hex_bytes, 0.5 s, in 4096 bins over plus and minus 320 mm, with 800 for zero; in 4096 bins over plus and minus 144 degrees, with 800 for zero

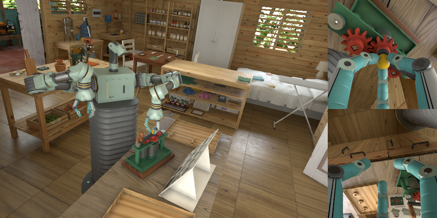R -363 583 1067, 0 100 0, 90 0 44, 46, tips 0 -31 147, 27 15 147, -27 16 146. L 9 678 1109, -1 100 0, 48 1 -87, 17, tips 0 18 146, 13 -7 146, -14 -7 146. Base. Camera 910, 5 43 90, 99 -10 0

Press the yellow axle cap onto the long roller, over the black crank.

8028007FF800800800AD18008008008008008008008008007FD7FE7CB800800800ECC80081980981F7EE8117E77F080B800800800
